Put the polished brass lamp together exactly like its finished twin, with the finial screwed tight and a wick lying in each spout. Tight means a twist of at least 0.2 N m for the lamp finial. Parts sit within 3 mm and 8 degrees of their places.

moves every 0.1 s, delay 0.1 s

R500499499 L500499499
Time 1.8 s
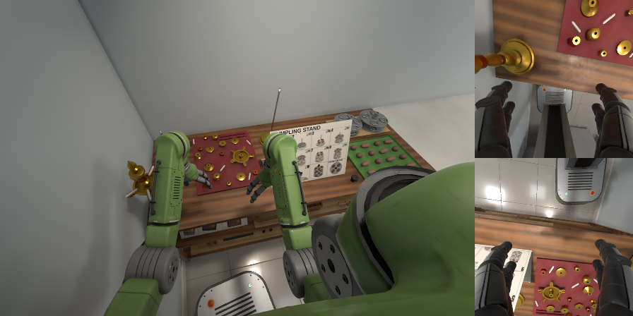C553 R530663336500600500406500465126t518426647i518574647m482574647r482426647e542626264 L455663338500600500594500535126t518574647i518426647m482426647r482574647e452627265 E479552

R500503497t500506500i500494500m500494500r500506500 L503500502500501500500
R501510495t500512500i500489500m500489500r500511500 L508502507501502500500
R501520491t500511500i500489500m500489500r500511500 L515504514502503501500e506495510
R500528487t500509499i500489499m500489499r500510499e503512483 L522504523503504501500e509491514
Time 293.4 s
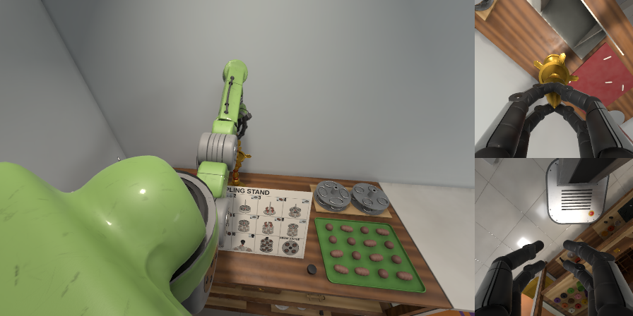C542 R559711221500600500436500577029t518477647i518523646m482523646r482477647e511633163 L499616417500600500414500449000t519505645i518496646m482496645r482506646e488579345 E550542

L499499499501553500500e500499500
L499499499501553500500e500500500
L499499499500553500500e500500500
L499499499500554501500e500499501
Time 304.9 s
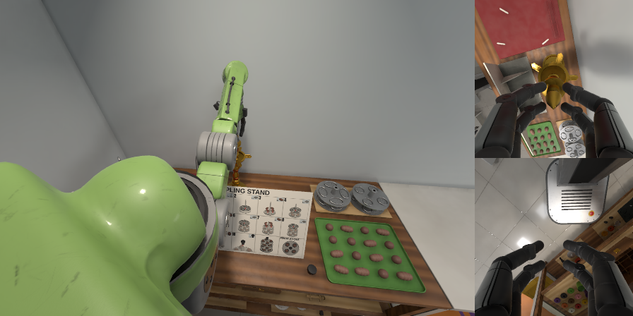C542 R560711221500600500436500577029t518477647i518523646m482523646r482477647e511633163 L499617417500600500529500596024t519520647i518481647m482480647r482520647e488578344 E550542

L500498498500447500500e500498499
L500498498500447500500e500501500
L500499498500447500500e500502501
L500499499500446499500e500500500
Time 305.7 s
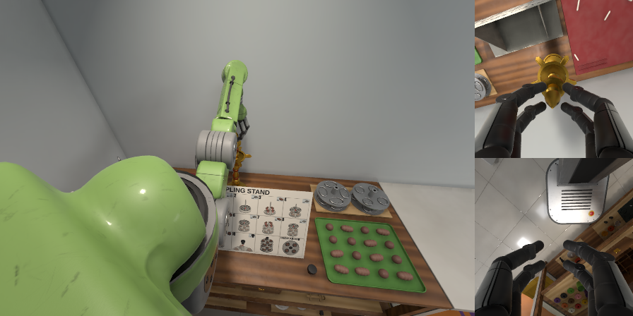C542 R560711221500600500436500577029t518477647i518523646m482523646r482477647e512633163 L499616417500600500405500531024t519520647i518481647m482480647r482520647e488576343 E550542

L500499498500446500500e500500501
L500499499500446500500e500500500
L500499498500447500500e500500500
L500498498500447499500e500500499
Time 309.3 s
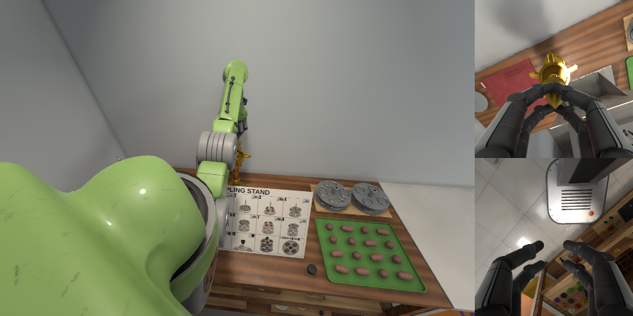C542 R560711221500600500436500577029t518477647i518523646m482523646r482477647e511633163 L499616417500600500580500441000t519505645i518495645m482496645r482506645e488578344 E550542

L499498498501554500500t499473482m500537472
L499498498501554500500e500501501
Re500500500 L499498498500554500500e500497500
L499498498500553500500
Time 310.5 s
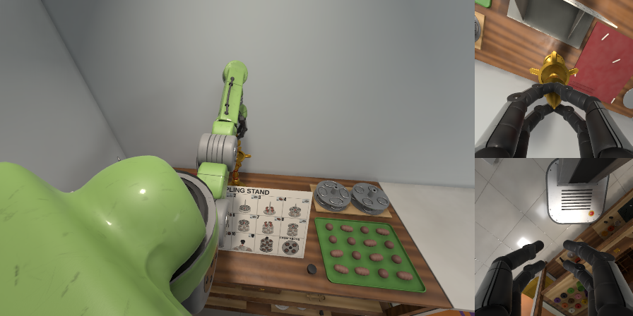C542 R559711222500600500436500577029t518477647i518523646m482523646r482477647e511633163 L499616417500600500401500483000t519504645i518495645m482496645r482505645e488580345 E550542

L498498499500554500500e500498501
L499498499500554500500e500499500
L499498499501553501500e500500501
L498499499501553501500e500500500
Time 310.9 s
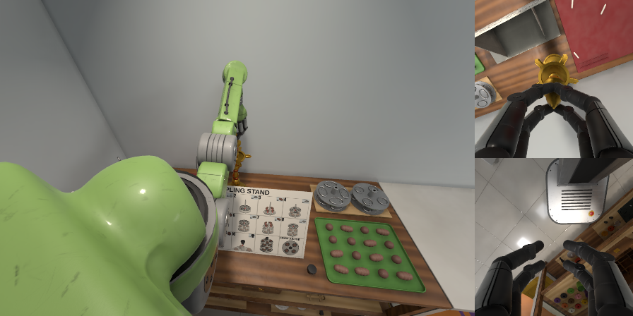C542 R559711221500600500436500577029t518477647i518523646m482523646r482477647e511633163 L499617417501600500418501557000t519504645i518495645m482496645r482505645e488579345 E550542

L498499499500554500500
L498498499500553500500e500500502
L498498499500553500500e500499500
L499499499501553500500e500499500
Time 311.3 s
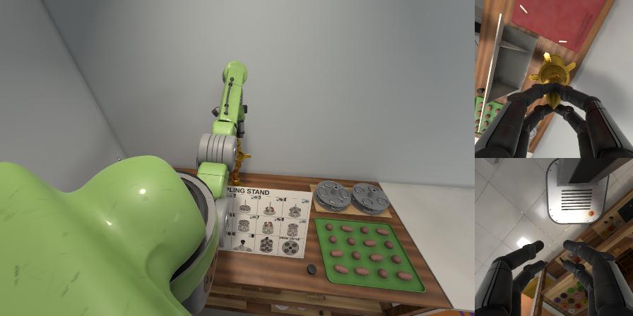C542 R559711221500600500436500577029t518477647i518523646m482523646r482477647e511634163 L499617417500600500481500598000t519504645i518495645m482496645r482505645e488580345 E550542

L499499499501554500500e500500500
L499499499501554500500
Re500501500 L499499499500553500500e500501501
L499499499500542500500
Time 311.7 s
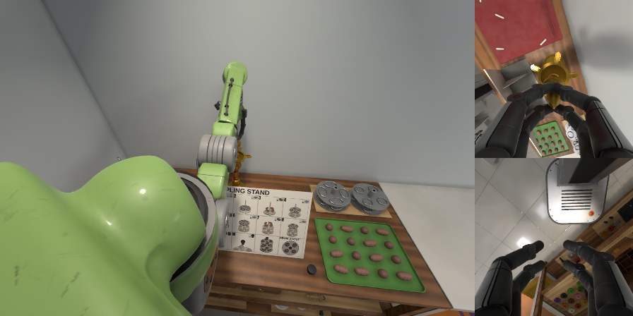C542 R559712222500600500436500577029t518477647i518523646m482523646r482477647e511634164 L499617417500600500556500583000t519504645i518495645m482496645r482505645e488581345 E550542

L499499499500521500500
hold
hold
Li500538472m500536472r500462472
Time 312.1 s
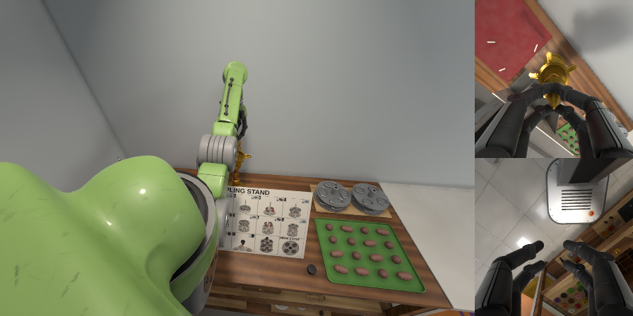C542 R559711222500600500436500577029t518477647i518523646m482523646r482477647e511634163 L499617417500600500577500564000t519504645i518495645m482496645r482506645e488581345 E550542

Lt500482489i500528482m500526482r500472482
Lt500501498i500505496m500503496r500495496
Lt500514501i500487501m500486501r500512501
Lt499515501i500485501m500484502r500514501
Lr500513502
Lt500505501r500508501
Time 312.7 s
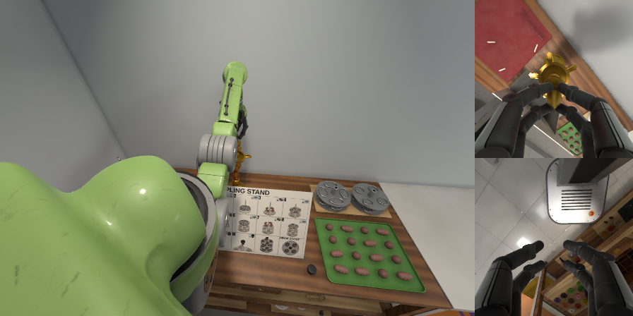C542 R559711222500600500436500577029t518477647i518523646m482523646r482477647e511634163 L499617417500600500577500564012t519515646i518487645m482487645r482513646e488581345 E550542

Lr500503501
L500498498501497500500r500501500
L500498498501481500500
L500498498500463500500
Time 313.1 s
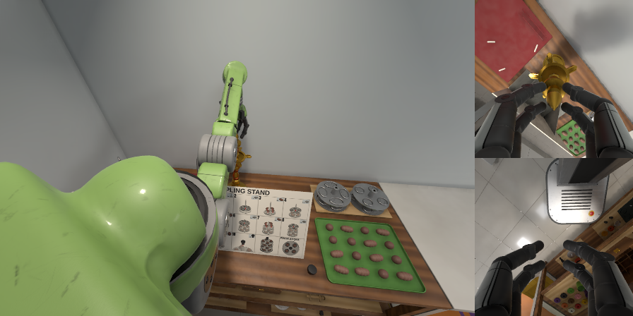C542 R560711221500600500436500577029t518477647i518523646m482523646r482477647e511634163 L499617417500600500575500566024t519520647i518480646m482480647r482521647e488581345 E550542

L500498498500453500500
L500498499500451500500e500492499
L500498499500451500500
L499498498500451500500e500498499
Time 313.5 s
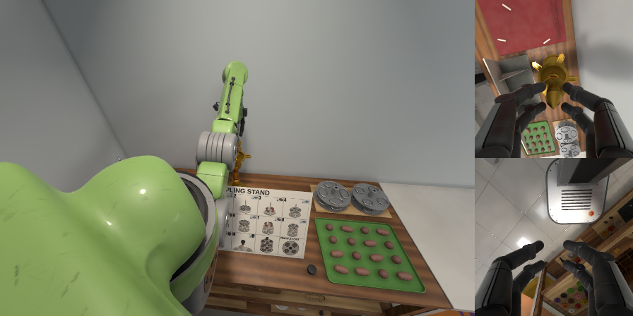C542 R560711221500600500436500577029t518477647i518523646m482523646r482477647e512634163 L499617417500600500524500597024t519520647i518480646m482480647r482520646e488577344 E550542

L500499498500451500500e500502501
L500499498500451500500e500503501
L500498498500451500500e500500501
L500499498500451500500e500499500
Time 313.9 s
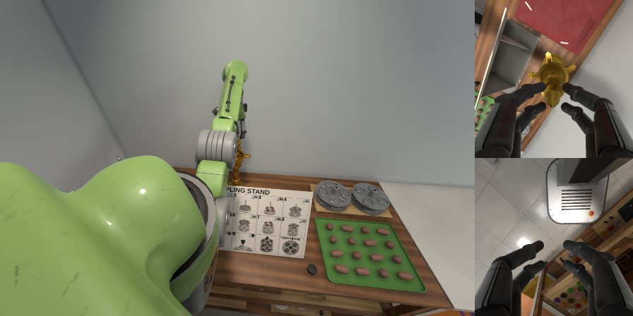C542 R560711221500600500436500577029t518477647i518523646m482523646r482477647e511633163 L499616417500600500454500589024t519520647i518480646m482480647r482520646e488576344 E550542

L500499498500451500500e500499500
L500499498500451499500e500500500
L500499498500451499500e499501500
L499499498500451500500e500501501
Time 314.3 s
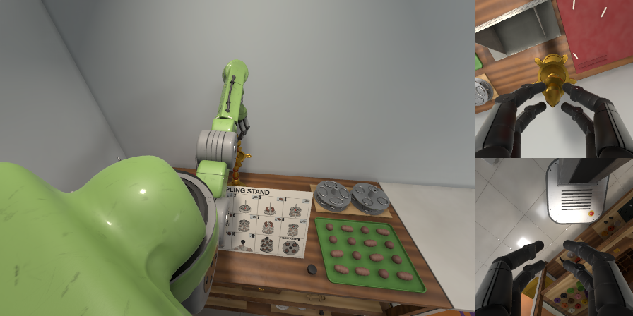C542 R560711221500600500436500577029t518477647i518523646m482523646r482477647e511634163 L499616417500600500407500537024t519520647i518480646m482480647r482520646e488576344 E550542

L499499498500451500500e500500501
L500499498500451500500e500499500
L500499498500451500500e500500500
L500499498500455500500e500500501
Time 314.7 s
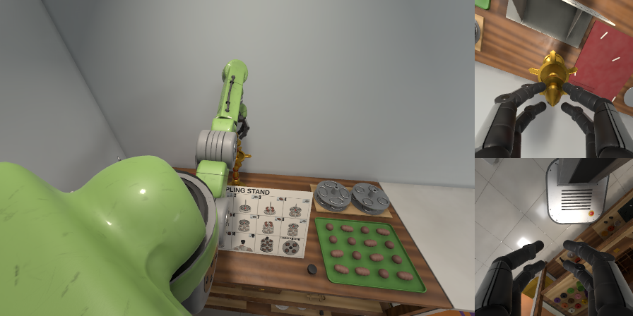C542 R560711221500600500436500577029t518477647i518523646m482523646r482477647e511634163 L499616417500600500405500467024t519520647i518480646m482480647r482520646e488576344 E550542

L500498498500471500500
hold
L500499499
hold
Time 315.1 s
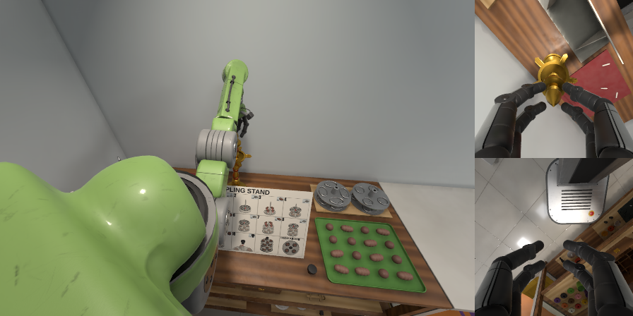C542 R560711221500600500436500577029t518477647i518523646m482523646r482477647e511634163 L499616417500600500428500431024t519520647i518480646m482480647r482520646e488576344 E550542

Re500496501 Le500501500
hold
hold
Lt500497500i500502500m500503500r500498500
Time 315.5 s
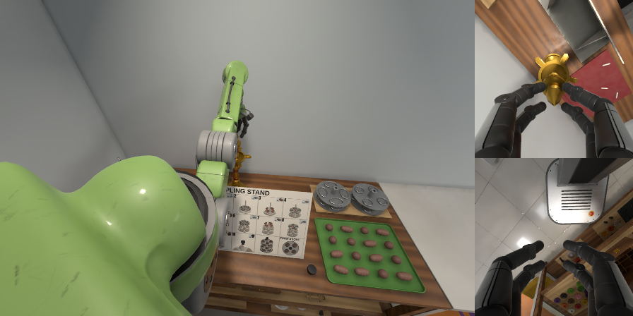C542 R560712221500600500436500577029t518477647i518523646m482523646r482477647e511634163 L499617417500600500428500431024t519520647i518480646m482480647r482520646e488577344 E550542

L500498498t500495500i500504500m500505500r500495500
Lt500495500m500505500
Lt500495500i500504500m500505500r500495500
Lt500495500i500504500m500505500r500495500
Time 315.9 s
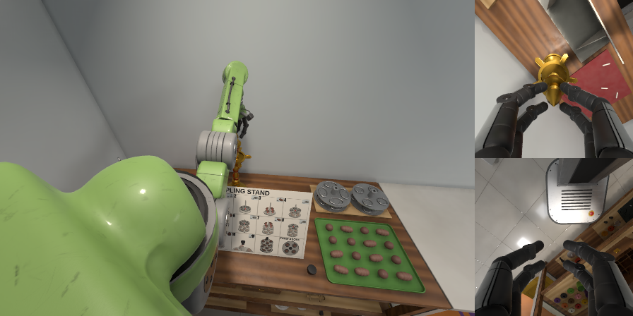C542 R560712221500600500436500577029t518477647i518523646m482523646r482477647e511634163 L499617417500600500428500431017t519516647i518483646m482484647r482517647e488577344 E550542

Lt500495500i500504500m500505500r500495500
Lt500495500i500504500m500505500r500495500
Lt500499500i500504500m500505500r500495500
Li500504500m500505500r500495500
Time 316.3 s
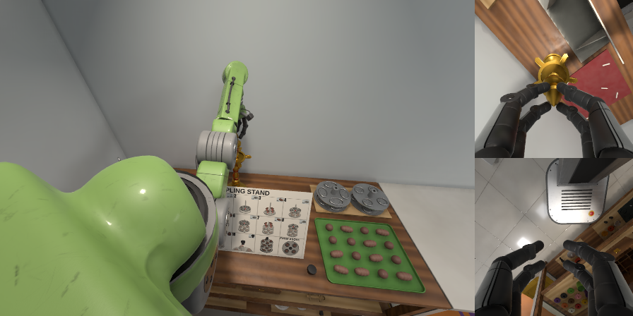C542 R560712221500600500436500577029t518477647i518523646m482523646r482477647e512634163 L499617417500600500428500431008t519511647i518487646m482489647r482511647e488577344 E550542

Lt500501499i500502500m500505500r500495500
L500499499500503500500t500494498i500506498m500506498r500494498
L500499498500519500500t500486494i500516492m500516491r500484491
L499499498501537500500t500484493i500520490m500520488r500481489
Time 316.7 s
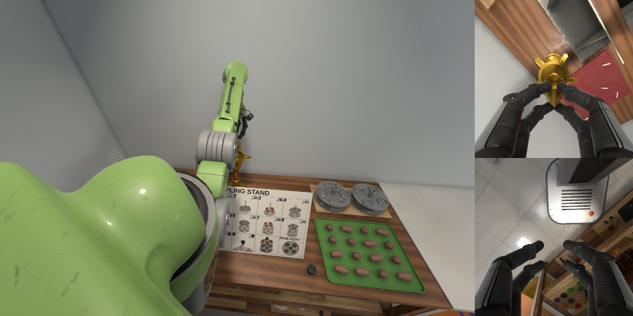C542 R560712221500600500436500577029t518477647i518523646m482523646r482477647e511634163 L499617417500600500427500432005t519511647i518489646m482494647r482507647e488577344 E550542

L499499498501547500500t500485493i500519490m500522488r500479488
L499499499500550500500t499485492i500522488m500525485r500475485
Re500501500 L499499499500550500500t499483490i500526485m500528482r500471482e500501502
L499499499500550500500t499480488i500529482m500532479r500468479e500499501
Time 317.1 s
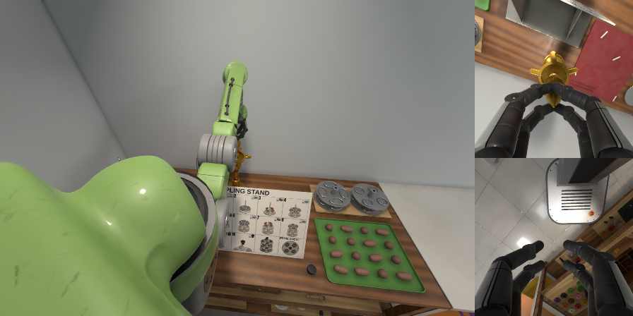C542 R559712222500600500436500577029t518477647i518523646m482523646r482477647e511634164 L499617417500600500401500486000t519504645i518494644m482496646r482506646e488580345 E550542

L498499499500549500500t500478486i500533478m500535475r500465475e500499501
L499499499500549500500t500475484i500536475m500538471r500462471e500500501
L500500499501550500500e500501500
Re500501500 L500500498501550500500t499478485i500533477m500535474r500464474e500499498
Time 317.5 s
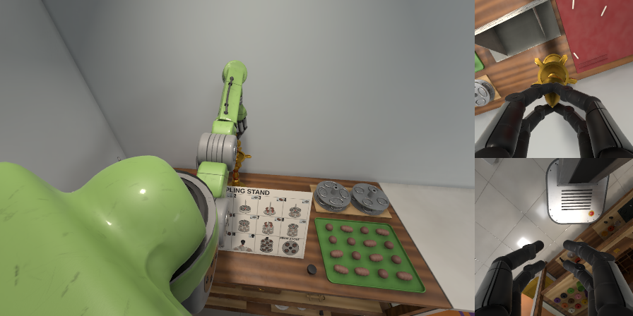C542 R560711221500600500436500577029t518477647i518523646m482523646r482477647e511634163 L499617417500600500416501555000t519503644i518494644m482497645r482506645e488580345 E550542

L500499498500549501500t499477485i500534476m500536473r500463473
L500499498500549501500t499476483i500536474m500537471r500461471e500502501
L499500498500550500500e500502500
L499500497500547500500e499499498
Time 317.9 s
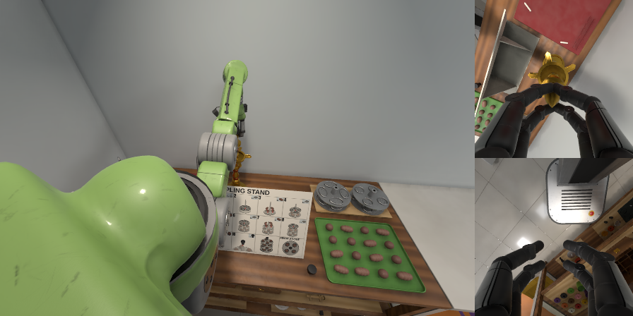C542 R559711221500600500436500577029t518477647i518523646m482523646r482477647e511634163 L499616417500600500473500596000t518503644i518494644m482497645r482506645e488579345 E550542

L499500497500530500500t500476484
hold
L498500498
hold
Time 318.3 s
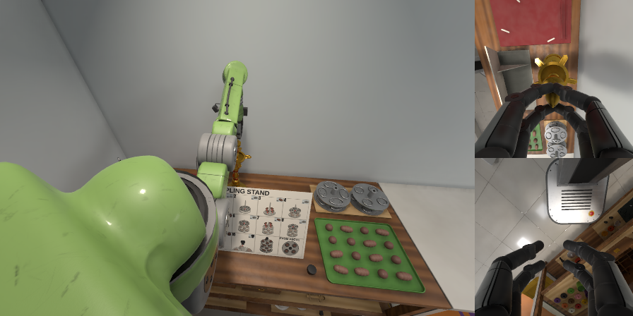C542 R559712221500600500436500577029t518477647i518523646m482523646r482477647e511634163 L499617417500600500518500598000t519503644i518494644m482497645r482506645e488580345 E550542

Li500535475m500536472r500462472
Lt500486491i500524485m500525483r500473482
Lt500507499i500500498m500499497r500499496
Lt500522502i500482502m500479501r500519501
Lt500522503i500479503m500477502r500520502
Lm500478503
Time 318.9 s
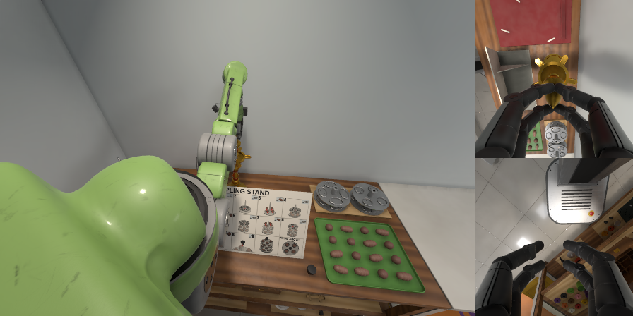C542 R559712221500600500436500577029t518477647i518523646m482523646r482477647e511634163 L499617417500600500518500598003t519511644i518492643m482493644r482509644e488580345 E550542

Lt500506501m500489501r500509501
L501498499501500500500m500496500
L501499499501497500500
L501503501500478500500
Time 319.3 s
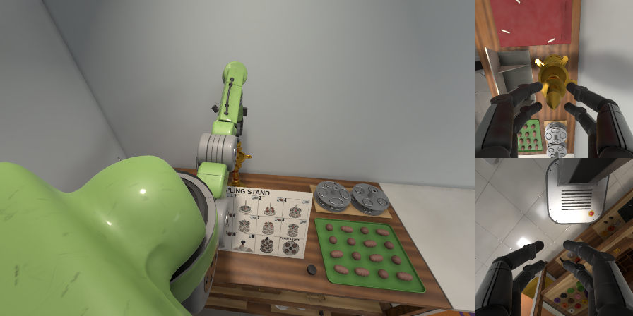C542 R560712221500600500436500577029t518477647i518523646m482523646r482477647e512634163 L499617417500600500517500598037t519527647i518474647m482473646r482527647e488580345 E550542

L501506504500458500500
L501508507500448500500
L500508507500446500500e501500505
L500506505501446500500e500504504
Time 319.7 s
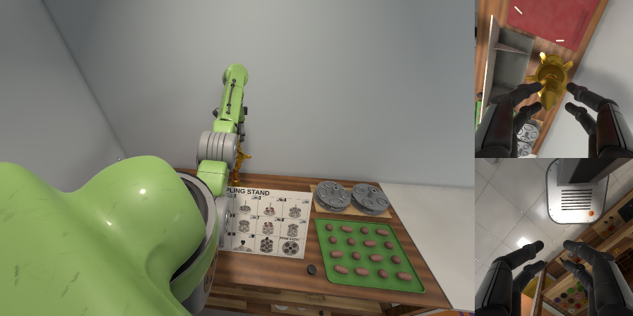C542 R560712221500600500436500577029t518477647i518523646m482523646r482477647e512634163 L499620419500600500468500595037t519527647i518474647m482473646r482527647e488578346 E550542

L501504502501446500500e500504502
L501501501501446500500e500502502
L500501500500446500500i500503499e500501501
L500500499500446500500e500500500
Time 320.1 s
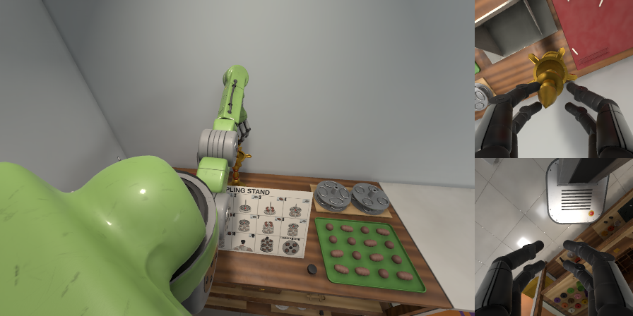C542 R560711222500600500436500577029t518477647i518523646m482523646r482477647e511634163 L499621421500600500410500544039t519527647i518472647m482473646r482527647e489578347 E550542

L500498498500445499500e500500500
L500498497500445499500e500501500
L499498497500446500500e500500500
L500499498500446500500e500499500
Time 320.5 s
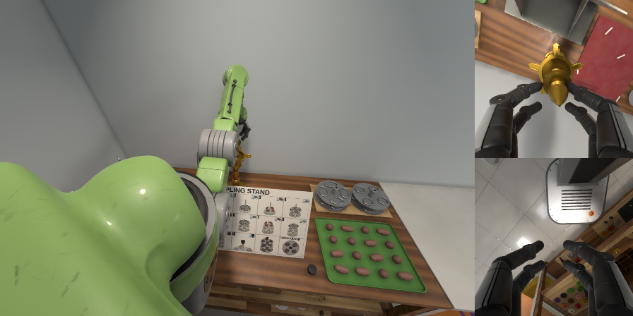C542 R560711221500600500436500577029t518477647i518523646m482523646r482477647e511634163 L499621421500600500406500467037t519527647i518474646m482473646r482527647e488578347 E550542

L501499499500446500500t500499499e500500500
L501499499500446500500t500497499e500501500
L501499499500445500500t500495499e500500500
L501499499501445500500t500494499e500499499
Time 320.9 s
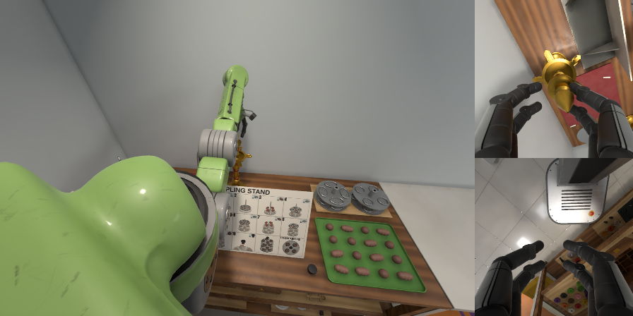C542 R560711222500600500436500577029t518477647i518523646m482523646r482477647e512634164 L499621421500600500457500410041t519531647i518474646m482473646r482527647e489578347 E550542

L501499499500446500500t499494499e500500500
L500499499500446500500t499497499e500501500
L501499498501446499500t500501500e500500500
L503499498501445499500e500501499
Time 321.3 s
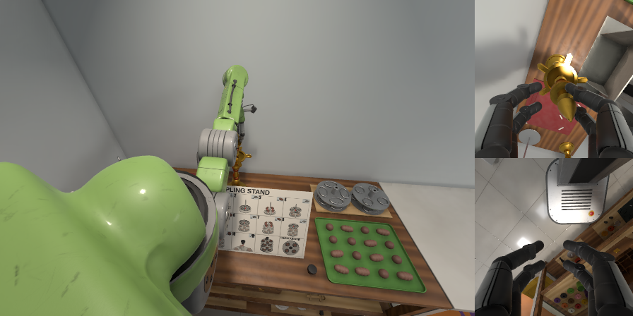C542 R560711221500600500436500577029t518477647i518523646m482523646r482477647e512634163 L499621421499600500533500406035t518525646i518474646m482473646r482525646e489578347 E550542

L504499498500445500500t500502500e500502501
L504500500500445500500r500505501e501502501
L504500500500449500500e500498500
L502500500500467500500r500506501
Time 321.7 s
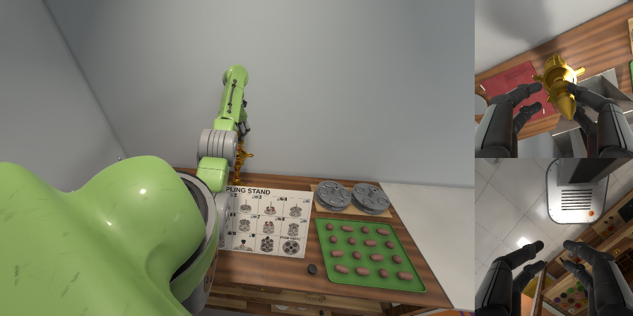C542 R560711222500600500436500577029t518477647i518523646m482523646r482477647e512634164 L499621421500600500591500458038t518527646i518474646m482473646r482524646e489578348 E550542

Lr500501500
Lr500499500
hold
hold
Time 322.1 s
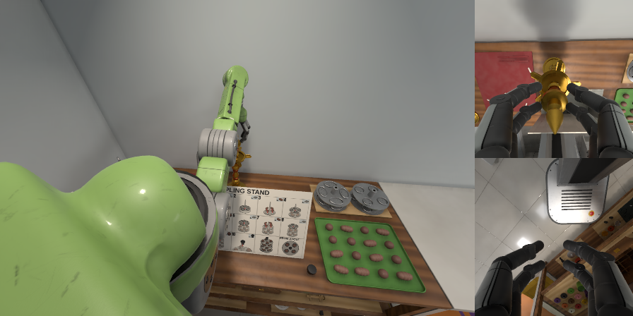C542 R559711221500600500436500577029t518477647i518523646m482523646r482477647e511634163 L499622421500600500599500486038t518527646i518474646m482473646r482528647e488577347 E550542

hold
L501499499t500496500i500504500m500504500r500495500
L501499499
Lt500496500m500504500r500495500
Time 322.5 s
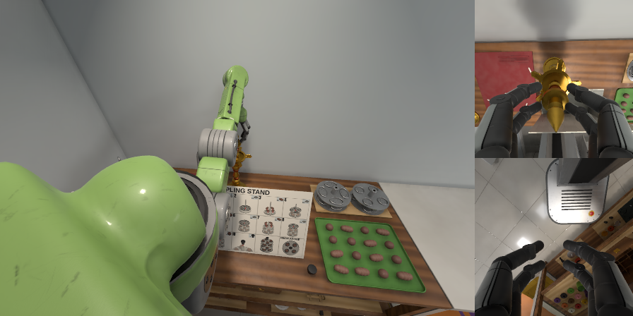C542 R560711221500600500436500577029t518477647i518523646m482523646r482477647e511634163 L499622421500600500599500485036t518527646i518474646m482473646r482526647e489577347 E550542

L500498498t500496500i500504500m500504500r500495500
Lt500496500i500504500m500504500r500495500
L500498498501502500500t500496500m500504500r500498499
L502499498501513500500t500496500i500504500m500504500r500500499
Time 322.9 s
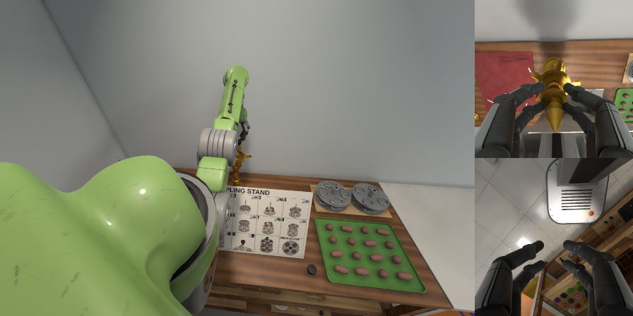C542 R560711221500600500436500577029t518477647i518523646m482523646r482477647e511634163 L499621421500600500599500485026t518521646i518479646m482478646r482522647e489577347 E550542

L504499497500526500500t500496500i500504500m500504500
L504499496500532500500t500496500m500504500
L504499496500533500500t500496500i500504500m500499500
L504499495500534500500t500496500i500504500m500499500r500501500e502508500
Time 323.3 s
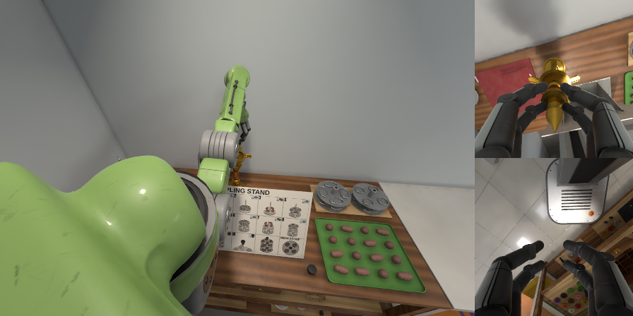C542 R560711221500600500436500577029t518477647i518523646m482523646r482477647e511634163 L501621421500600500590500456017t518516646i518483646m482482647r482522646e489579347 E550542

Re500498500 L504499495500534500500t500496500m500499500
L504499495500533500500t500496500i500504500
Re501498500 L503498494500533500500t500496500i500504500e501500497
L502500493500533500500t500496500i500504500e501501497
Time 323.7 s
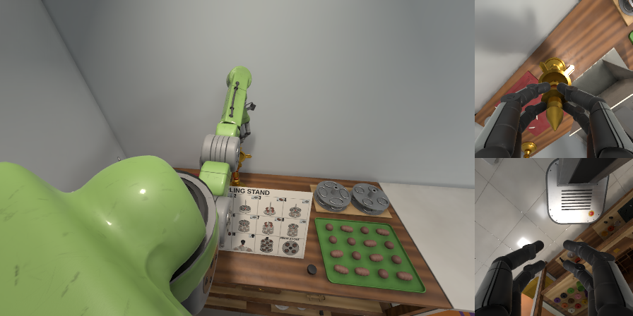C542 R559712221500600500436500577029t518477647i518523646m482523646r482477647e511634163 L503622419500600501558500419008t518511646i518487646m482481647r482523646e490582346 E550542

Re500502500 L501498494500531500500t500496500i500504500e501498496
L501499495500520500500t500496500i500504500e501498499
Lt500497500i500504500e500498500
Lt500499500i500502500m500501500
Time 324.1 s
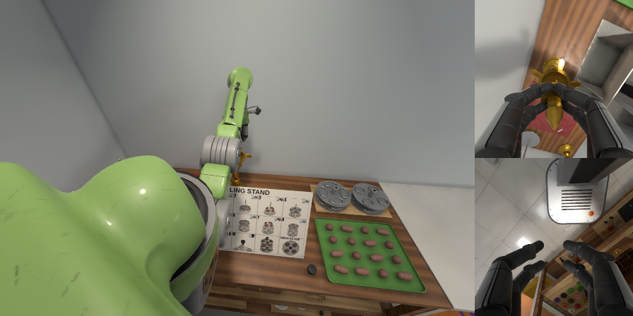C542 R560711221500600500436500577029t518477647i518523646m482523646r482477647e511634163 L503621418500600500521500402000t518506646i518492646m482481647r482523646e490582345 E550542

Lt500494497i500510495m500512496r500489497
Lt500483490i500524485m500527488r500474489
L500498498500500500500t500474483i500536474m500539477r500462480
Lt500473481i500538471m500541474r500461477
